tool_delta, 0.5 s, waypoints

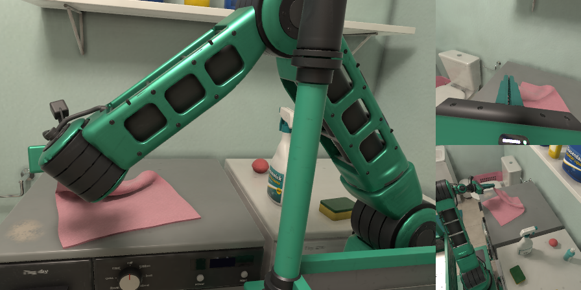R -330 254 693, -46 31 83, 88 0 48, 3. Camera 1266, 2 28 96, 100 -7 0

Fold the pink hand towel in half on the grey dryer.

R455497484500500500498
